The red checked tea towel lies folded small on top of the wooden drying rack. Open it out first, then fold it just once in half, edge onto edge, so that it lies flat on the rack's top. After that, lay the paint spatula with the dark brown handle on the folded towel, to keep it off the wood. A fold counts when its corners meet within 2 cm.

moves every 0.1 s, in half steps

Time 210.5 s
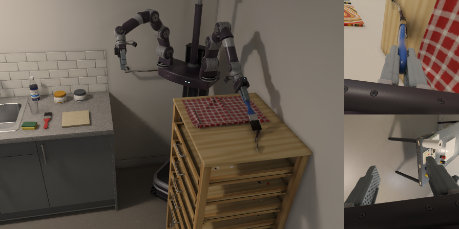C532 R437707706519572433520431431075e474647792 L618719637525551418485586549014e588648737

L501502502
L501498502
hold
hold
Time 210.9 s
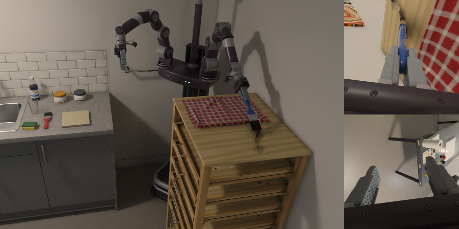C532 R437707706519572433520431431075e474648792 L618720637525551418485586549014e588648737

L499498504
hold
hold
L506498500
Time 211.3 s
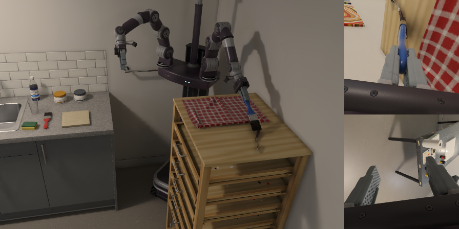C532 R437707706519572433520431431075e474647792 L618720637525551418485586549014e588648737

L512498497
L514498496
L514498496
L514498496
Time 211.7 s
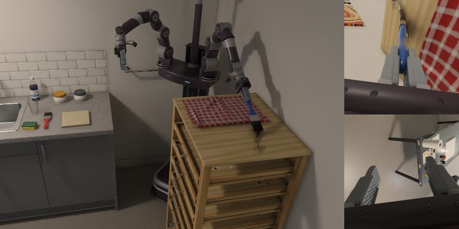C532 R437707706519572433520431431075e474648792 L621720635524552418485586549014e589648736

L514498498
L512498499
L512498499
L514498496
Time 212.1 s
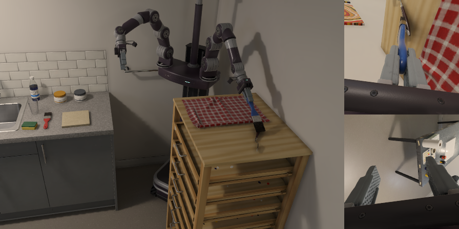C532 R437707706519572433520431431075e474647792 L623720634524552418485585550014e591649735

L514498496
hold
hold
hold
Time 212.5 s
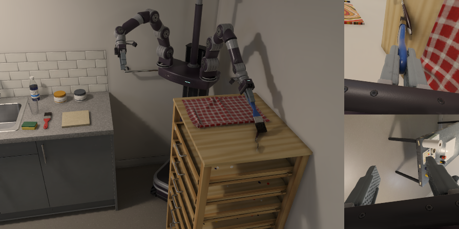C532 R437707706519572433520431431075e474647792 L625720633525552418485585550014e591649734

L507498494498496501500
L512502484498492499500
L505506488
L496506501
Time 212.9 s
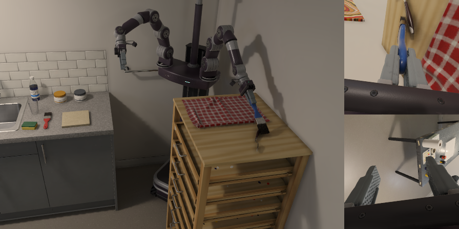C532 R437707706519572433520431431075e474648792 L626721631527551419484586549014e592651731

L487502514500502500500
L483496521
L482494524501502502500
L481494522502502501500
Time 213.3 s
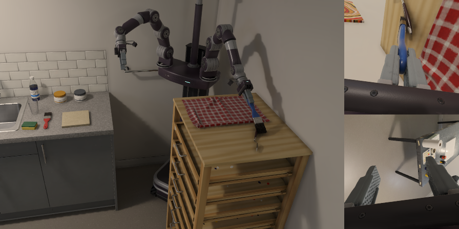C532 R437706706519572433520431431075e474647792 L623721634526552419484586549014e590650734

L486486516500502500500
L492478510498502499500
L498470507496500499500
L502468506496500499500
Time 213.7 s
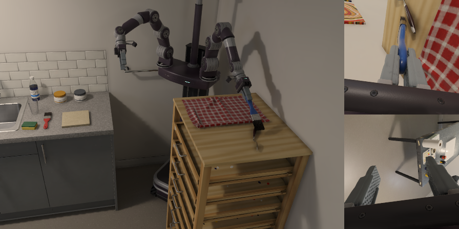C532 R437707706519572433520431431075e474648792 L621718636526551418485586548014e589648737

L502476506
hold
hold
hold
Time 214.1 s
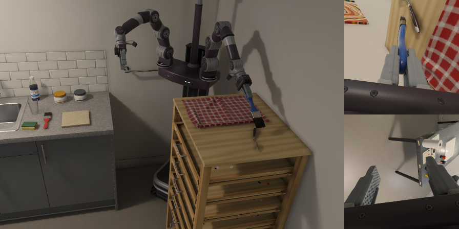C532 R437706706519572433520431431075e474647792 L621715636526550417485587548014e588647739

hold
hold
hold
L501498504
hold
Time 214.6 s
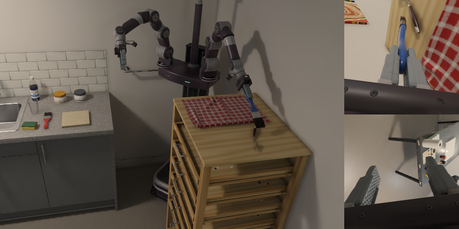C532 R437707706519572433520431431075e474647792 L621715636526550417485587548014e588647738

L501498502
hold
hold
L476490496493506496500
L449482489486512494500
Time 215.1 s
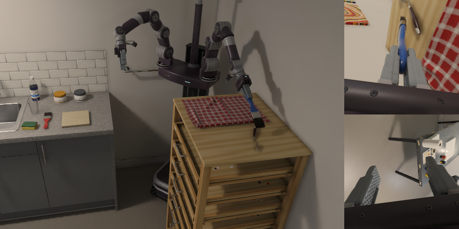C532 R437707706519572433520431431075e474647792 L619715635525548416487588546014e588647738

L425480485481516491500
L406478482478522489500
L395482487480526489500
L393488494482526488500
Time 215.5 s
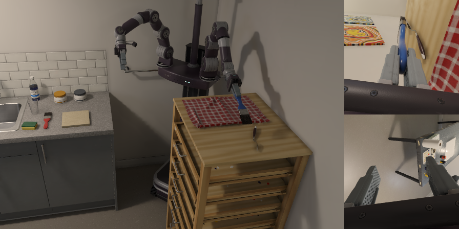C532 R437707706519572433520431431075e474648792 L601711631515534407499594535014e584648738

L392492500484526486500
L393494504486528485500
L394496506486528487500
L392498507486528487500
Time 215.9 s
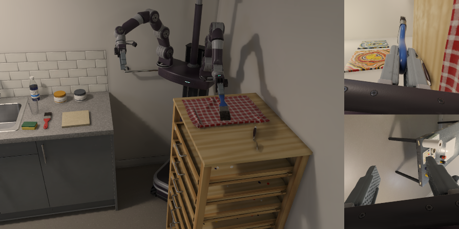C532 R437707706519572433520431431075e474647792 L581710631502524403513596524014e579649737

L391498511488528487500
L395498516488526487500
L394498523486528487500
L394500531486528487500
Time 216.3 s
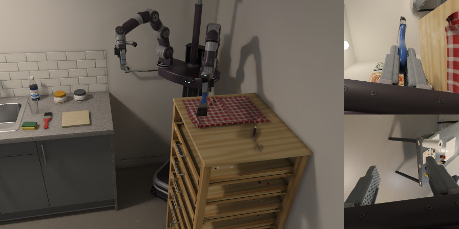C532 R437707706519572433520431431075e474647792 L555710633483515403528596510014e573651736

L398500538488526487500
L402500543488526487500
L404502549488528487500
L407502553489526489500
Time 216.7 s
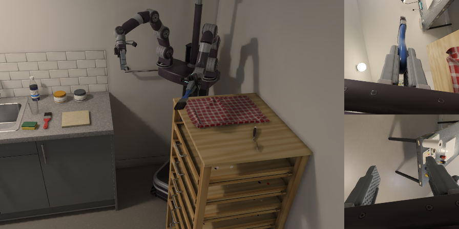C532 R437707706519572433520431431075e474647792 L533710642466509406538592495014e568652737

L406502557489526489500
L408500558489526489500
L408500558489526489500
L409502560489526489500
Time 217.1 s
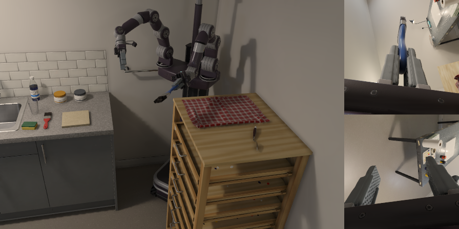C532 R437707706519572433520431431075e474647792 L513711653451505413544588480014e563653739

L412502564487528489500
L417502568489530491500
L419502574490534492500
L422502579490534492500
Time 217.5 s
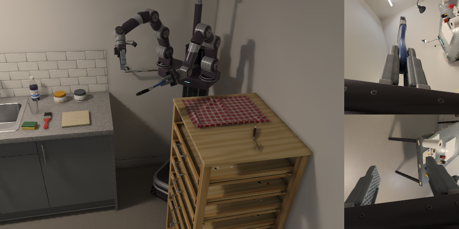C532 R437707706519572433520431431075e474647792 L494712667433503425544582464014e558654741

L429502582488534493500
L434502584490536494500
L439502587491538496500
L441502589491538496500
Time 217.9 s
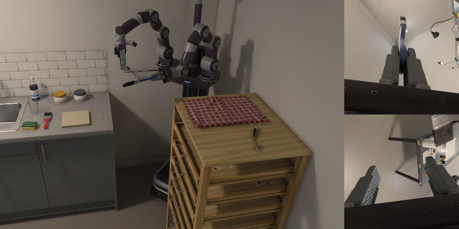C532 R437707706519572433520431431075e474647792 L481713683419501442538578449014e555654743

L443502588491536496500
L447502585491536498500
L455502577493532498500
L465502561495526497500
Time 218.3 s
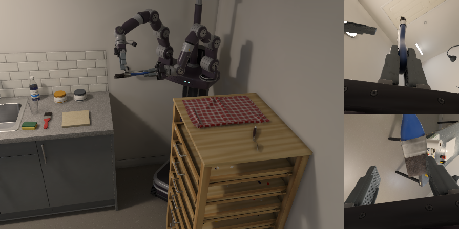C532 R437707706519572433520431431075e474647792 L469713700407500464524573436014e552655745

L479500537498516499500
L495498514
hold
hold
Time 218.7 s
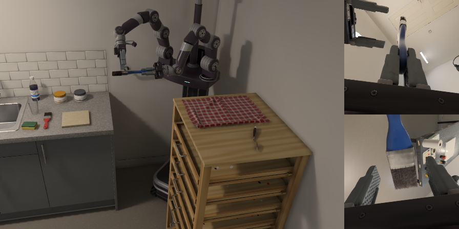C532 R437707706519572433520431431075e474647792 L465714707404501473519572433014e551655745

hold
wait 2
L504498499
hold
hold
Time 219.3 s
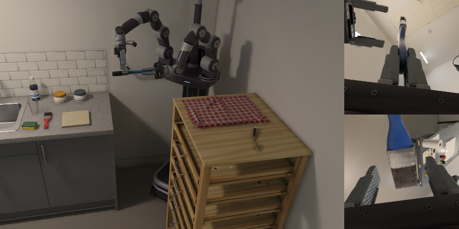C532 R437707706519572433520431431075e474647792 L465714706404501473519572433014e551655745

hold
R506508492500500500497
R507518481500500500495
R508524475
R510526475500502500500
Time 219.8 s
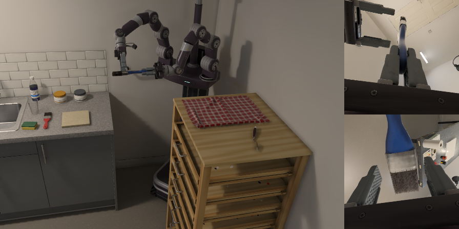C532 R438710703519572433520431431070e473649789 L465714706404501473519572433014e551655745

R510524476
R509520481
R506510490
R504502499498500499497 L503498503
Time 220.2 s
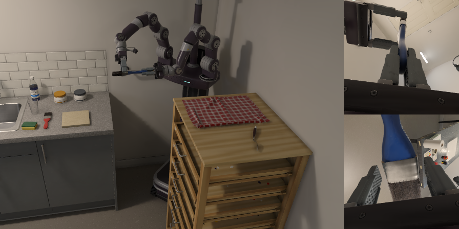C532 R439715698519572433519431430070e472651786 L465714706404501473519572433014e551655745

hold
R503496503500500500500
hold
R502498501
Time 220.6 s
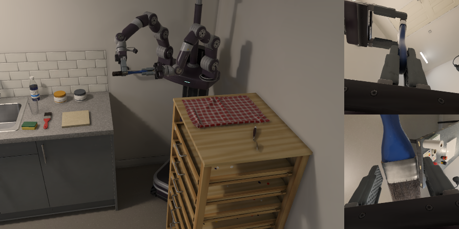C532 R439715698519572433519430431067e472651786 L465714706404501473519572433014e551655745

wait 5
R505498503
hold
hold
hold
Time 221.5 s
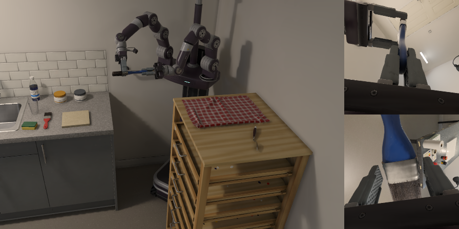C532 R439715699519572433519430431067e472651786 L465714706404501473519572433014e551656745

R502498501500500500493
hold
hold
R502496501500500500493
